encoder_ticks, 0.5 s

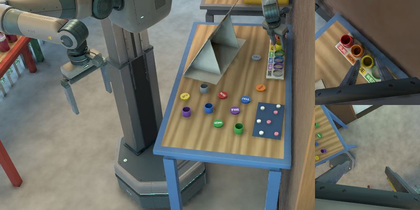R joints 6 110 0 116 111 -87 24, 410 -531 459, 0 0 -100, 0 -100 0, 128. L joints 64 79 -110 108 -133 62 -45, 381 616 40, 2 35 -94, 100 -8 0, 54. Torso joints 879. Base. Camera 1394 -998 1356, -59 44 -67, 67 73 -11
2114,3303,2050,3364,3311,1061,2322,128,2772,2949,792,3276,538,2755,1539,54,879,0,0,2048

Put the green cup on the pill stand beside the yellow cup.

2115,3303,2050,3364,3311,1061,2321,128,2795,2969,809,3313,555,2794,1525,54,879,0,0,2048
